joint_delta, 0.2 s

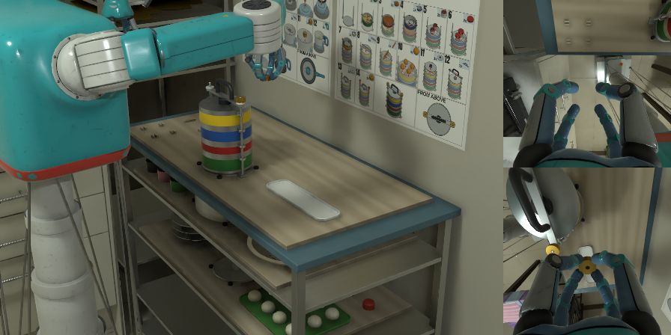R joints 91 31 -68 68 -88 97 -64, 539 -97 274, 0 0 -100, 50 -87 0, 21, tips 0 -17 123, 18 0 123, 0 17 123, -17 0 122. L joints 98 88 -85 124 -71 85 4, 365 327 300, 1 0 -100, 65 -76 0, 38, tips 0 26 123, 26 0 123, 0 -26 123, -25 0 123. Torso joints 509. Base. Camera -493 -1446 750, 54 74 -39, 80 -60 -2

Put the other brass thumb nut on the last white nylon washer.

R526448503475505508308485t500505498i492499497m500491497r506499498 Lt500499500i499500500m500500500r500500500 B500500500
